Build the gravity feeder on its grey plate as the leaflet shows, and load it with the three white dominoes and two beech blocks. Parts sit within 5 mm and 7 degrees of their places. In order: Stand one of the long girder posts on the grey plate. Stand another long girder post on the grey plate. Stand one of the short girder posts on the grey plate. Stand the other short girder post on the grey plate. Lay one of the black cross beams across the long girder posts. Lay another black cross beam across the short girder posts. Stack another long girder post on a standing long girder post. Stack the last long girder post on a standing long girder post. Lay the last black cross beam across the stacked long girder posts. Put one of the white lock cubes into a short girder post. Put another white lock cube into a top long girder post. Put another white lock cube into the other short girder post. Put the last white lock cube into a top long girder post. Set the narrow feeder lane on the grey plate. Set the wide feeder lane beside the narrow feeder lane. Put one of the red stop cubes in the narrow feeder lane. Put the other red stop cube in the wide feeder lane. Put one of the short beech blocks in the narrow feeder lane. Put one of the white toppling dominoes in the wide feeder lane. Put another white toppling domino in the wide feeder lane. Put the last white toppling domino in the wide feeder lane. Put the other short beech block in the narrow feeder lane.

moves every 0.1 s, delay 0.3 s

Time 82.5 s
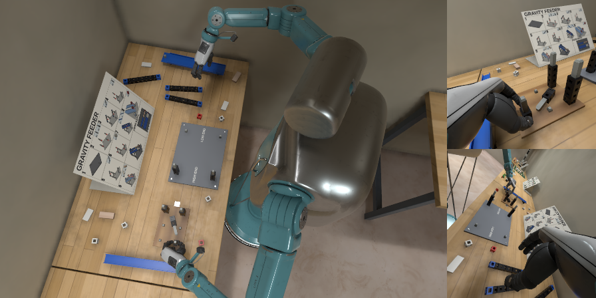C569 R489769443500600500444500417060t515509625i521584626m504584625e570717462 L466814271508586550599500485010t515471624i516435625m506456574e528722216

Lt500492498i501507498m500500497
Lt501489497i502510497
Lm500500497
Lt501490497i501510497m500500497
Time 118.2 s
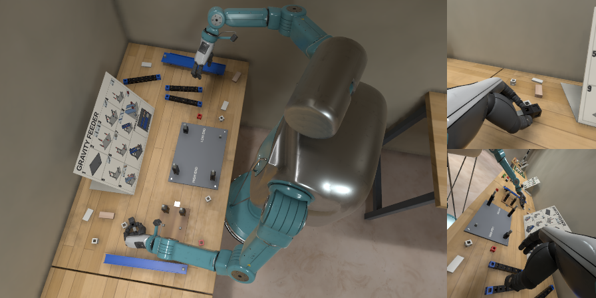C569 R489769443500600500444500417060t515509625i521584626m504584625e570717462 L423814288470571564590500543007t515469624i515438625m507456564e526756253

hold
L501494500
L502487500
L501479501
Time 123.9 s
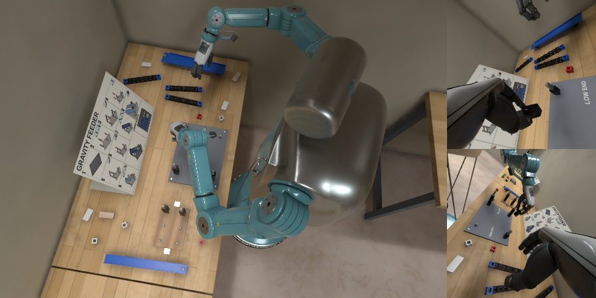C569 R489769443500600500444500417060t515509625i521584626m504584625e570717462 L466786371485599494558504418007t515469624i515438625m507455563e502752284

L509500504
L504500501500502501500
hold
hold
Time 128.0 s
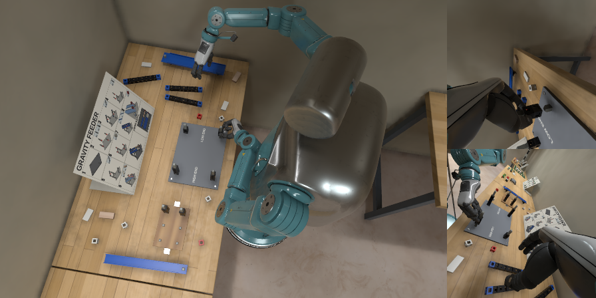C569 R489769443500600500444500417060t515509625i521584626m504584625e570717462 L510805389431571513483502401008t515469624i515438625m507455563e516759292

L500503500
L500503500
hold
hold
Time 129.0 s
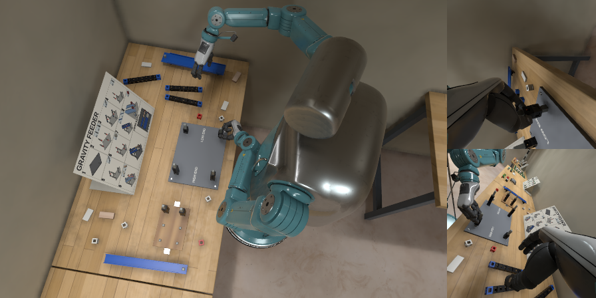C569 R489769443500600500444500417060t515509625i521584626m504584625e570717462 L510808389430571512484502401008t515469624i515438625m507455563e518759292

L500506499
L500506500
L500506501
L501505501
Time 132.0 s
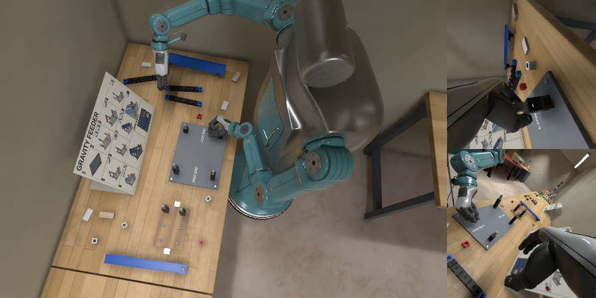C569 R450769429500600500490500400060t515509625i521584626m504584625e512717486 L496813391431570480531503405001t516467624i517446623m507455562e549760310

hold
L499501501500500500500
hold
hold
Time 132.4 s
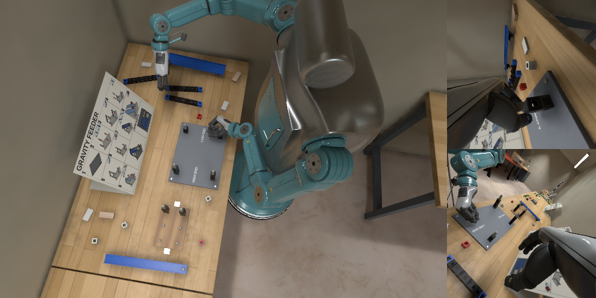C569 R450769429500600500490500400060t515509625i521584626m504584625e512717486 L496813391431570480531503405001t516466623i517446623m507455562e549760310

hold
L497500502
hold
hold
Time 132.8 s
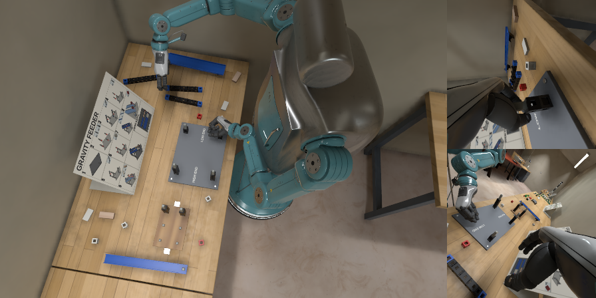C569 R450769430500600500490500400060t515509625i521584626m504584625e512717486 L497814391431570481530504405000t516464623i517446623m507455562e550760309

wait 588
L501499501
L504498500t500499500i500497501m500500502
L506499499t500506501i499491502m499501507
L507499498m499503508
L505498498t500512501i499488501m500501509
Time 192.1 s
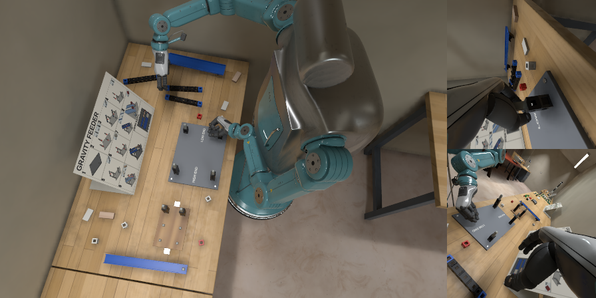C569 R450769430500600500490500400060t515509625i521584626m504584625e512717486 L497813391431570481530504405000t516463623i517446623m507455563e550760309

L501496498t499505501i499496501
L500496498t499507500i499493500m500500502
L500494499t500502500i500498500m500500501
L499489500t500506500i500494500
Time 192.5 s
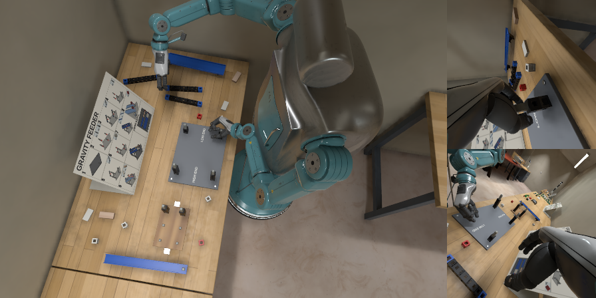C569 R450769430500600500490500400060t515509625i521584626m504584625e512717486 L499813390431570480531503405011t516472624i516435625m506457572e551760308

L498483500t500502500i500498500
L498480499t500504500i500496500
L498481500
L499488500
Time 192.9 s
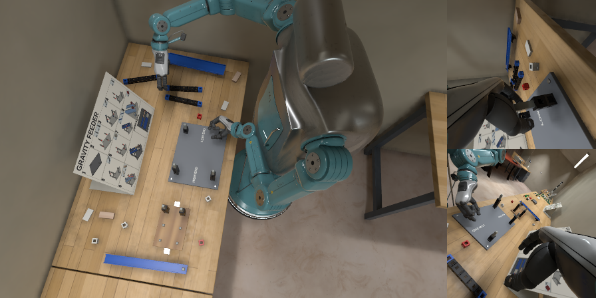C569 R450769430500600500490500400060t515509625i521584626m504584625e512717486 L499809390431570480531503405019t515477624i515429626m507456574e551760307

hold
hold
hold
R502505501t500501500i500499500m500499500 L496495496501499497500
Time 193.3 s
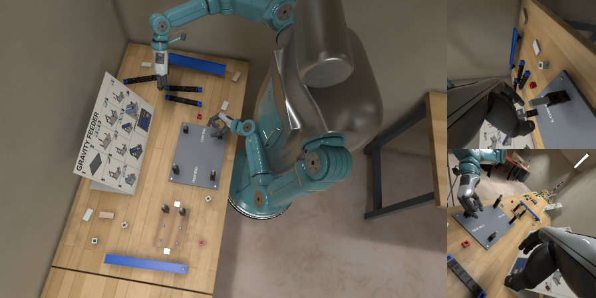C569 R450769430500600500490500400060t515509625i521584626m504584625e512717486 L498803390431570480531503405023t515479624i515427626m507456574e549759306

R504512502500501500500t500502500i500498500m500498500 L492489493502499493500e487494492
R507520503500502500500t500505500i500498500 L487484489503499490500
R509525503500502500500t500502500m500498500 L484482487504499487500
R510526504500502500500t500503500i500498500 L482480485504498485500
R510526505500502500500t500510499i500493499m500496499 L481479484505498485500
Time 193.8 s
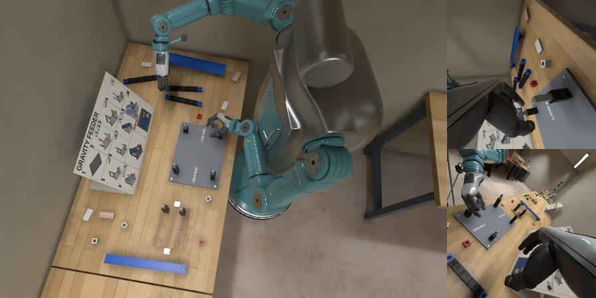C569 R451772430500600500490500401058t515510625i521583626m504584625e513717486 L497801388435573480532503405023t515480624i515427626m507456574e547758304

R509526505500503500500t500501500i500499500m500499500 L481479480505498485500
R509527505500503500500t500507499i500495500m500496500 L482479477505498486500
R509527505500502500500t500497500i500500501m500498500 L485479472505498486500
R510527505500502500500t500499500i500498500m500498500 L487480468506498485500
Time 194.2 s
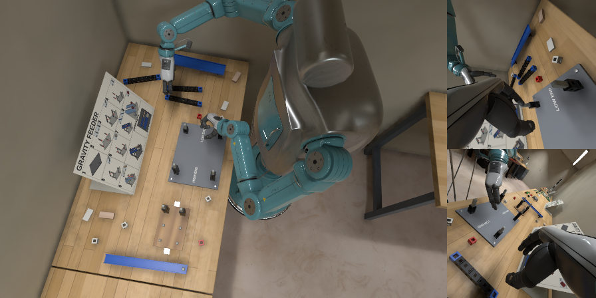C569 R455782431500600500487500401050t515516625i521580625m504581625e517721487 L490793383451586483535501406023t515480624i515427626m507456574e538753298

R511526504500502500500m500499500 L487480466506499485500
R511525503501503500500t500501500i500498499m500498500 L487480465506499486500
R510525504t500504500i500497500m500499500 L487480465506498487500
R510525504500502500500t500501500i500499500m500499500 L488482464506498488500
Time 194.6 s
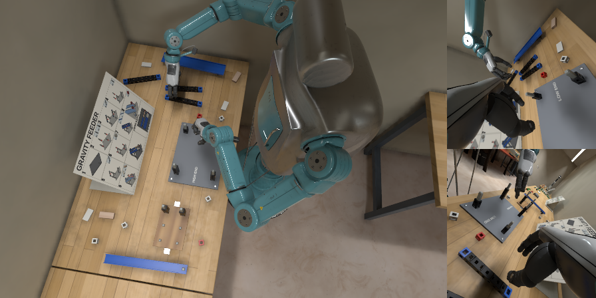C569 R459794433500600500483500401046t515517624i521577626m504578625e520725488 L484785372471595488537500407023t515480624i515427626m507456574e532745288

R507520503t500504500i500497500m500499500 L490488461504499492500
R504512501500501500500t500499500i500501500 L492494458502499496500
R501505500 L492497456501499497500
R501503500 L493497456501499498500
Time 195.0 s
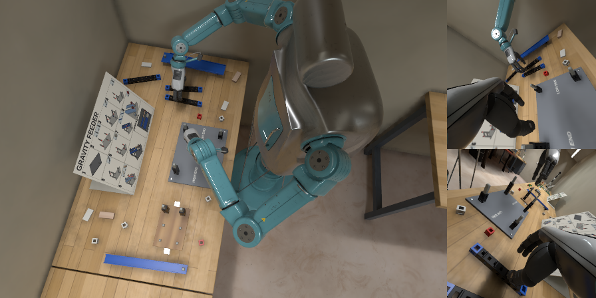C569 R463804435500600500480500402042t515519624i521575625m504577625e524728487 L478776357489599496539500408023t515480624i515427626m507456574e529736277

L493497456500499498500
L494499456500498498500
L494498457
L493499457501499498500e511486485
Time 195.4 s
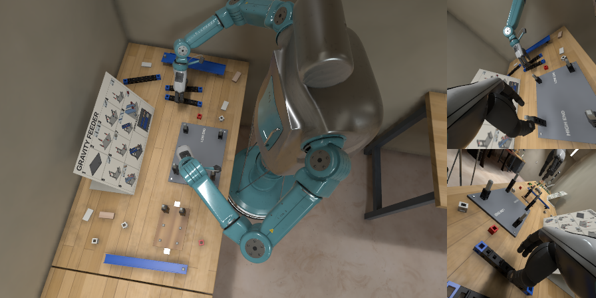C569 R464808435500600500479500402042t515518624i521575625m504576625e524730487 L475774340494600498540501408023t515480624i515427626m507456574e534730266

L491499457501499498500
L490499457
L491498456500499498500
L491497456501499498500
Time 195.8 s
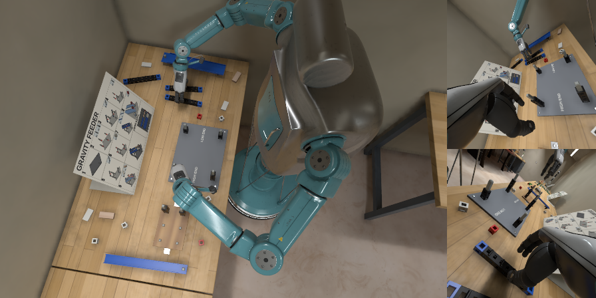C569 R464808435500600500479500402043t515518624i521575625m504576625e524730487 L471773321496600499542500409023t515480624i515427626m507456574e539725259

L493498464
L496499474500499499500
L498499486
L499500495
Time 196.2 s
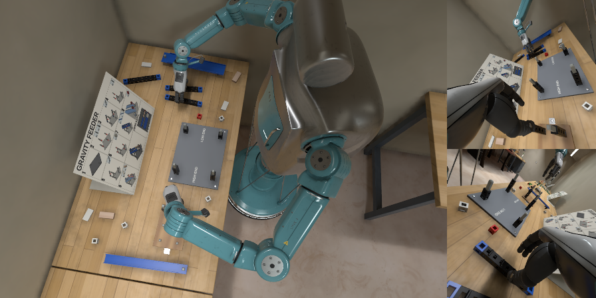C569 R464808435500600500479500402043t515518624i521575625m504576625e524730487 L467773303499600500543501410023t515480624i515427626m507456574e541721256

hold
hold
hold
R500504500i500499500m500499500
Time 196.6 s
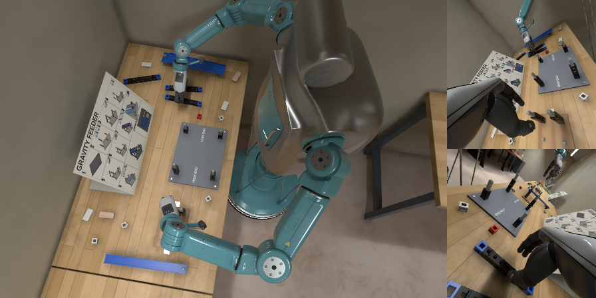C569 R464808435500600500479500402043t515518624i521575625m504576625e524730487 L465772296500600500544500410023t515480624i515427626m507456574e541720255

R500508501t500501500
R501513501t500504500i500498500
R501516501t500501500i500499500m500499500e499505495
R501517501500500501500t500503500i500498500
R500514500t499500500i500499500m500499500
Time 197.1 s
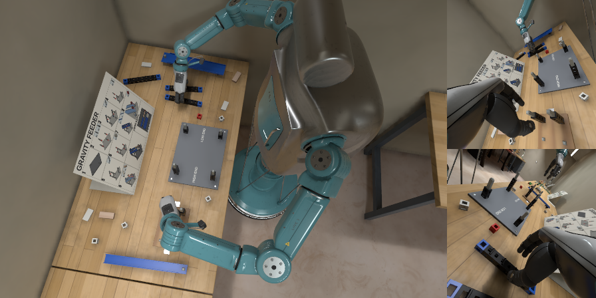C569 R464810435500600500479500402041t515519624i521575625m504575625e524730486 L465772296500600500544500410023t515480624i515427626m507456574e541720255

R500512499t500499500
R499511500t500500501m500499500
R500509500t500501500
R500506500i500499500m500499500
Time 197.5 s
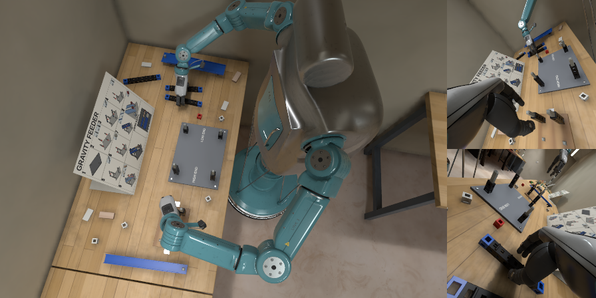C569 R464817436500600500479500402038t515521624i521573625m504574625e524733483 L465772296500600500544500410023t515480624i515427626m507456574e541720255

R500503500
R500502500
hold
Rt500505500i500495500m500496500
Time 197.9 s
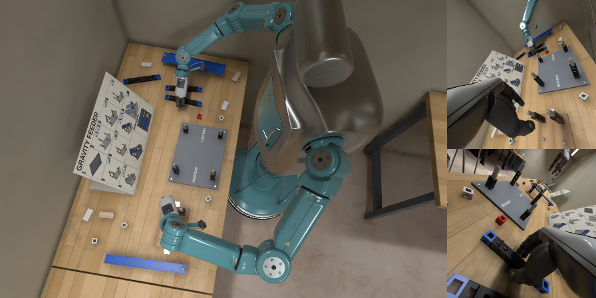C569 R464820436500600500479500402036t515521624i521572625m504573625e524735481 L465772296500600500544500410023t515480624i515427626m507456574e541720255

hold
Ri500495500m500496500
Rt500504500i500495500m500496500
Rt500504500i500495500m500496500
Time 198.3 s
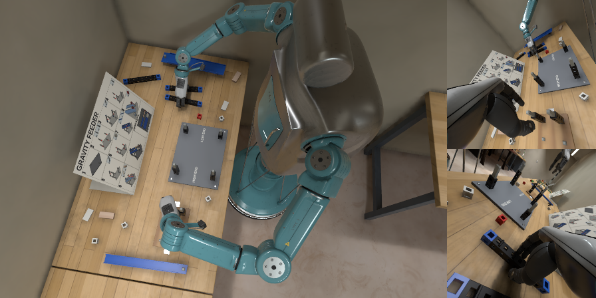C569 R464820436499600500479500402031t515524624i521569625m504571625e523736481 L465772296500600500544500410023t515480624i515427626m507456574e541720255

Rt500504500i500495500m500496500
Rt500504500i500495500m500496500
Rt500499500i500499500m500496501
Rt500499500m500496501
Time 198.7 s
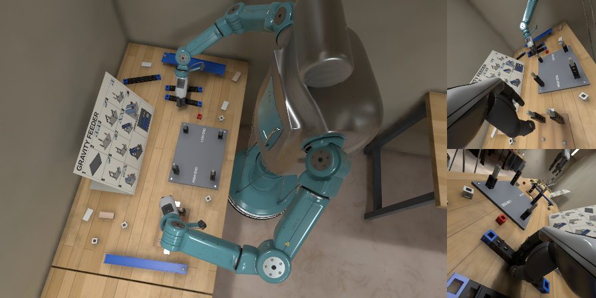C569 R464820436499600500479500402021t515529624i521563625m505566625e523736481 L465772296500600500544500410023t515480624i515427626m507456574e541720255

Rm500495500
Rt500504499i500497499m500499499
Rt501510498i500494499m500499499
Rt501515496i500492497m500498498
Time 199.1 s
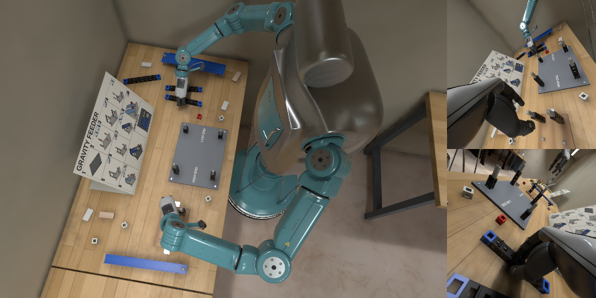C569 R464820436499600500479500402019t515528625i521562626m505561626e523735481 L465772296500600500544500410023t515480624i515427626m507456574e541720255

Ri500491497m500496498
R500499500t501514496m500495498
R501497500
R500495500
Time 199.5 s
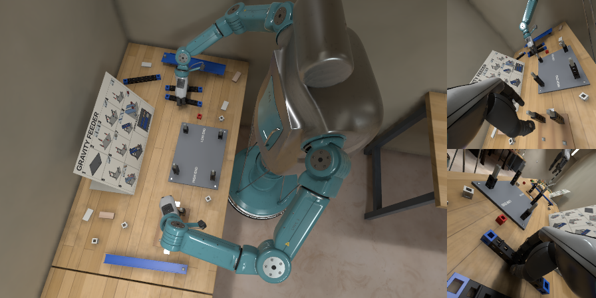C569 R464820436499600500479500402016t515530624i521561625m504561625e523735481 L465772296500600500544500410023t515480624i515427626m507456574e541720255

R500494499
R500493499
R500492499
R499489500
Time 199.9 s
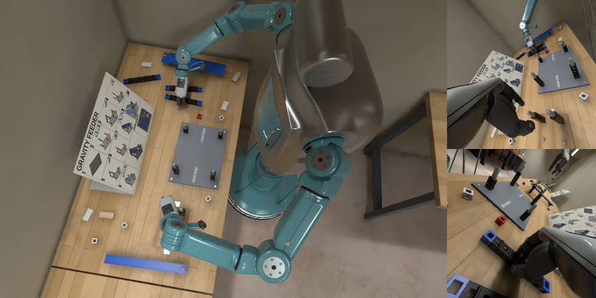C569 R464819436499600500479500402015t515530624i521560625m504561625e524735482 L465772296500600500544500410023t515480624i515427626m507456574e541720255

R499486500
R500487500
R500490499
hold
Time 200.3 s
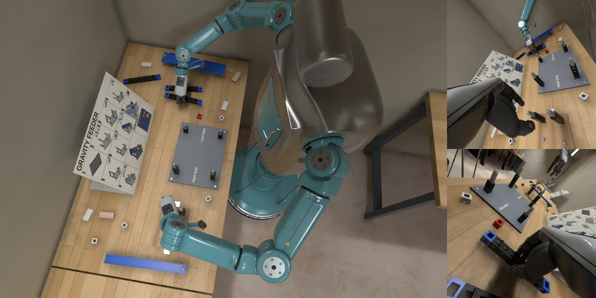C569 R464815435499600500479500402015t515530624i521560625m504561625e524733483 L465772296500600500544500410023t515480624i515427626m507456574e541720255

R500498500
hold
hold
hold
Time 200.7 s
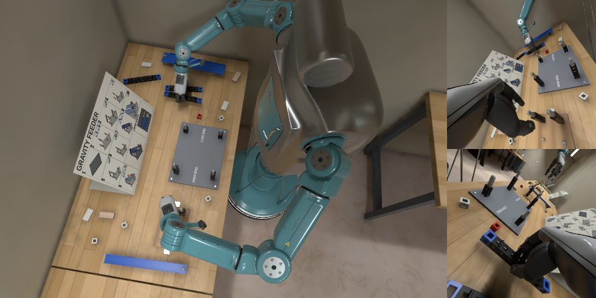C569 R464811435499600500479500402015t515530624i521560625m504561625e524731485 L465772296500600500544500410023t515480624i515427626m507456574e541720255

R501494499
R502486498
R504477497
R506472496
R507469495
R508470493
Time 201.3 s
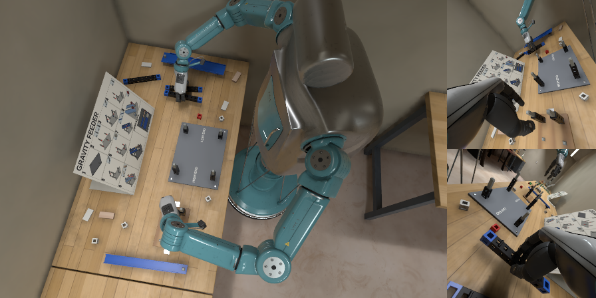C569 R465809435499600500479500402015t515530624i521560625m504561625e525730487 L465772296500600500544500410023t515480624i515427626m507456574e541720255

R500500500
hold
R500500499
hold
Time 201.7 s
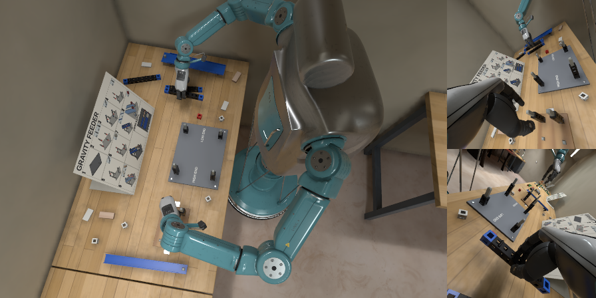C569 R466802434499600500479500402015t515530624i521560625m504561625e526726490 L465772296500600500544500410023t515480624i515427626m507456574e541720255

hold
hold
Re507510497
Re512519494
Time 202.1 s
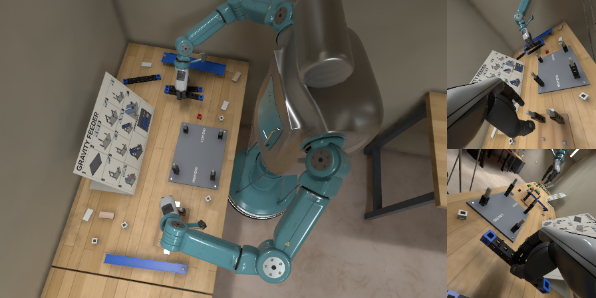C569 R466802433499600500479500402015t515530624i521560625m504561625e526727490 L465772296500600500544500410023t515480624i515427626m507456574e541720255

R501500500e514523491
Re514523489
Re513523486
Re513523484
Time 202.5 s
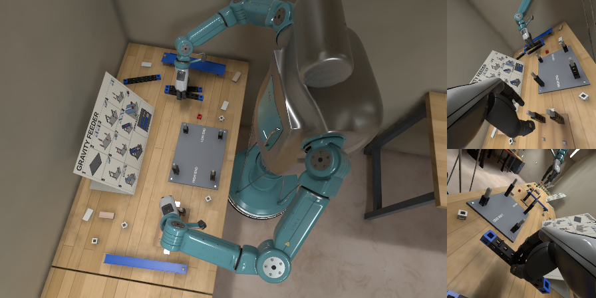C569 R466802433500600500479500402015t515530624i521560625m504561625e528730488 L465772296500600500544500410023t515480624i515427626m507456574e541720255

Re512524481
Re511524478
Re510523475
Re509522472
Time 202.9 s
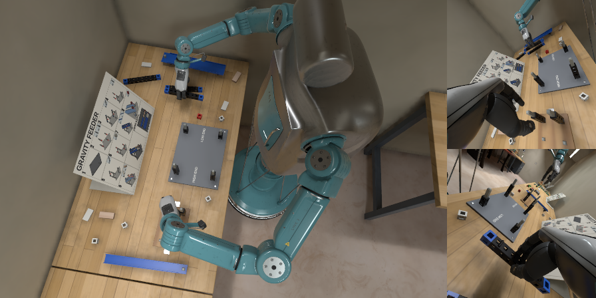C569 R466802433499600500479500402015t515531624i521560625m504561625e533740483 L465772296500600500544500410023t515480624i515427626m507456574e541720255

Re507521470
Re505519468
Re503515471
hold
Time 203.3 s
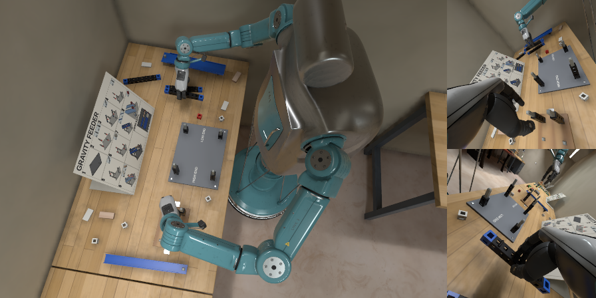C569 R466802433500600500479500402015t515531624i521560625m504561625e537750472 L465772296500600500544500410023t515480624i515427626m507456574e541720255

R500500500
hold
hold
Rt502513496i499490497
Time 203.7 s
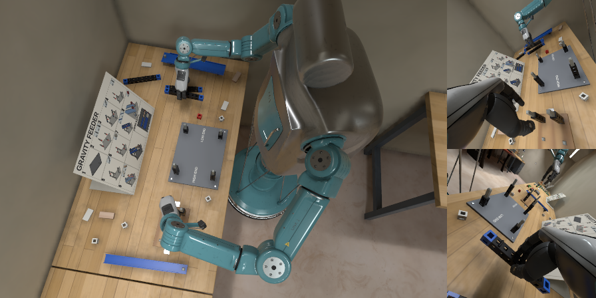C569 R466802433500600500479500402015t515531624i521560625m504561625e538756462 L465772296500600500544500410023t515480624i515427626m507456574e541720255

R500499499
R502494497
R504488494
R507482489
R509478485e505503495
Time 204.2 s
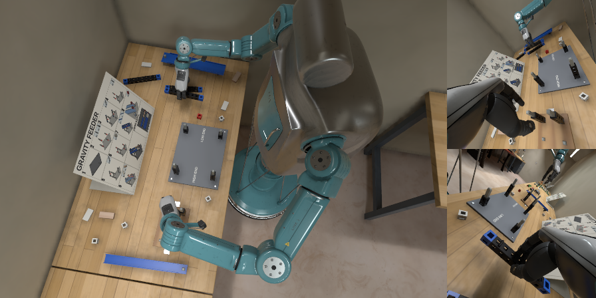C569 R466802433499600500479500402015t516531624i521560625m504561625e538756462 L465772296500600500544500410023t515480624i515427626m507456574e541720255

R511480478500499500500
R513485472
R514489468
R514489467499499499500
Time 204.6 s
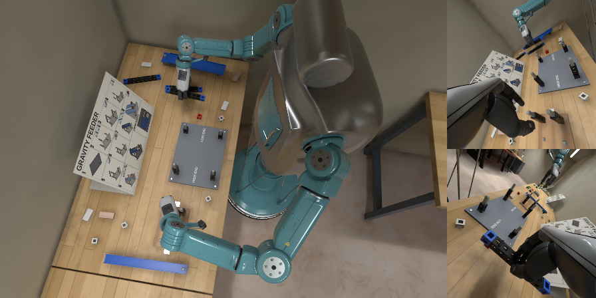C569 R469795429499600500479500402015t516530624i521560625m504561625e540756461 L465772296500600500544500410023t515480624i515427626m507456574e541720255

R513489467499498499500
R512489467
R512490467500499500500e501505482
R512490468500498500500
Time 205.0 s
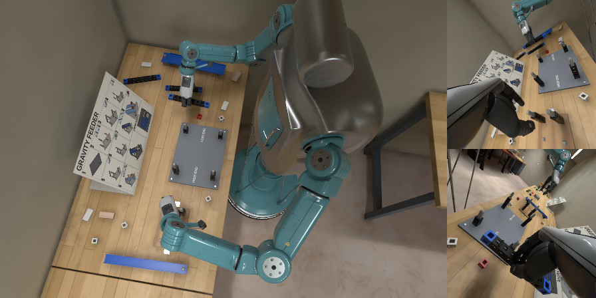C569 R474789416500600500480500402015t516530624i521560625m504561625e542759457 L465772296500600500544500410023t515480624i515427626m507456574e541720255

R511492467
R510496466e495500492
R507499464e492498495
R504500463e488497494
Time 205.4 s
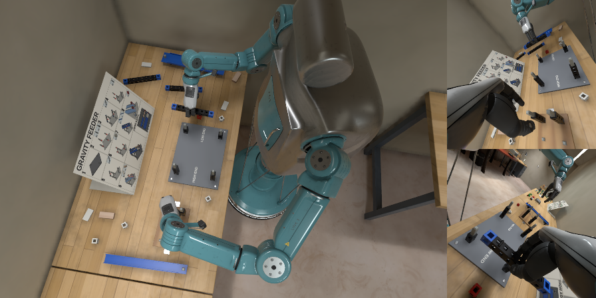C569 R479785402500600500483500402015t516530624i521560625m504561625e542760450 L465772296500600500544500410023t515480624i515427626m507456574e541720255

R503499462e486497490
R502498462499500500500e483495491
R501499461e480493492
R501500462e477492492
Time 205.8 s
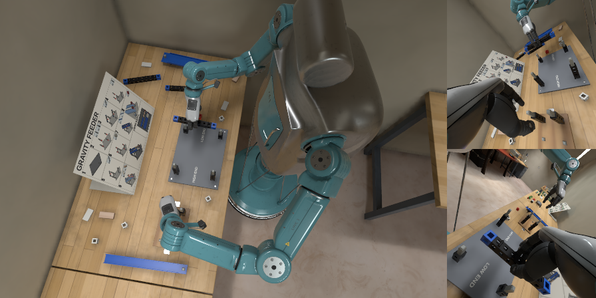C569 R481784387500600500483500401015t516530624i521560625m504561625e538760446 L465772296500600500544500410023t515480624i515427626m507456574e541720255

R502499462e477491490
R503498463e478490488
R503498463e478489487
R503499463e477488485
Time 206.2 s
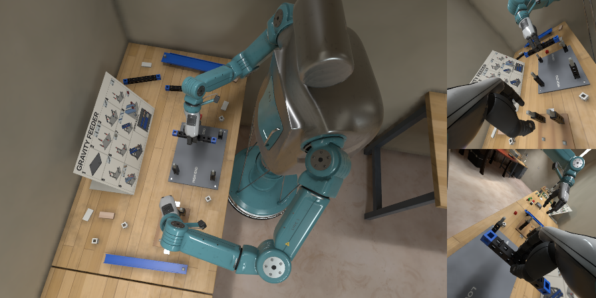C569 R481784371500600500483500401015t516530624i521560625m504561625e530757443 L465772296500600500544500410023t515480624i515427626m507456574e541720255

R502500465e481488483
R500502469
R500504476
R500506483
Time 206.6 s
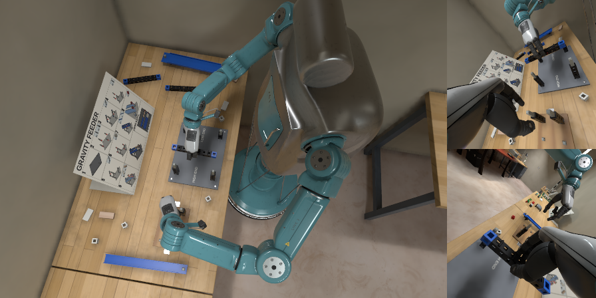C569 R482783355500600500483500401015t516530624i521560625m504561625e520753438 L465772296500600500544500410023t515480624i515427626m507456574e541720255

R499505488
R499504492
R499503496
hold
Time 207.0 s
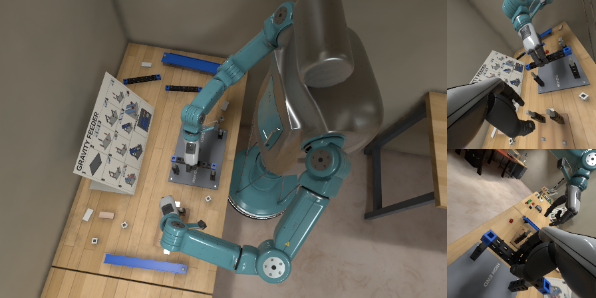C569 R481785344500600500483500401015t516530624i521560625m504561625e517750430 L465772296500600500544500410023t515480624i515427626m507456574e541720255

hold
hold
R500502501500499499500
R500504501
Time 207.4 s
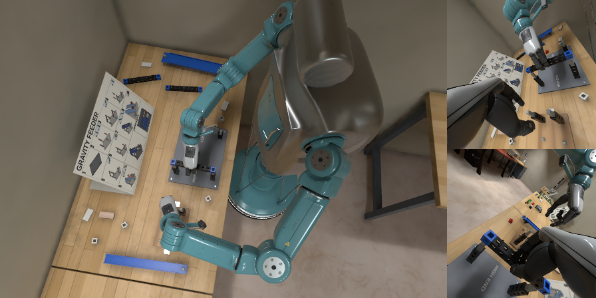C569 R481786342500600500483500401015t516530624i521560625m504561625e517750428 L465772296500600500544500410023t515480624i515427626m507456574e541720255

R500505501499499499500
R500504500
R500502500
hold
hold
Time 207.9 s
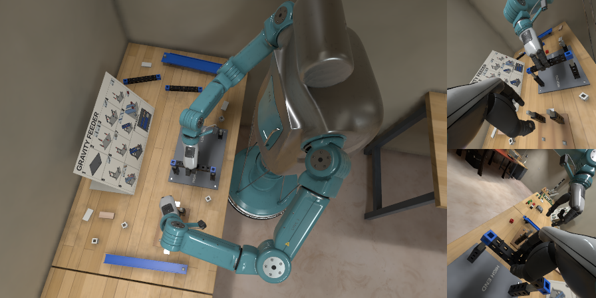C569 R481787342501600499484499401015t516530624i521560625m504561625e517750428 L465772296500600500544500410023t515480624i515427626m507456574e541720255

R500501501
R500502501
R500504500500499500500t500513497m500497499
R500505500
R500506499
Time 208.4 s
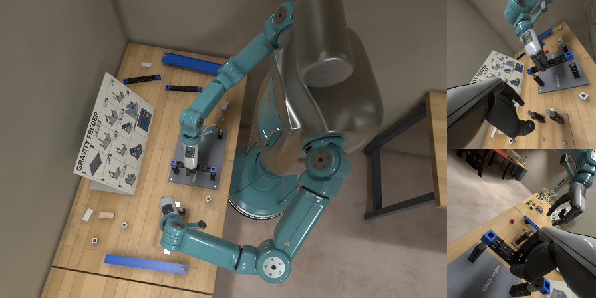C569 R481788343501600499485499401015t516530624i521560625m504561625e517750428 L465772296500600500544500410023t515480624i515427626m507456574e541720255

R500506500
R500505500
R500505501
R500506500
